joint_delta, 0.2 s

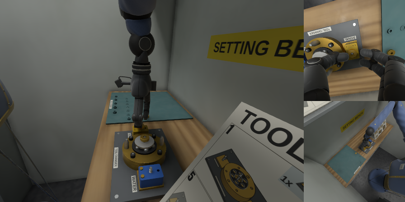R joints 120 48 -119 129 -73 11 113, 595 -255 73, 1 0 -100, 57 82 0, 28, tips 0 -26 158, 15 24 160, -15 25 161. Torso joints 617. Camera 394 -649 328, 49 79 -37, 86 -51 5

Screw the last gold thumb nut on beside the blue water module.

R501474499481508510338501t500499500i500500500m500500500
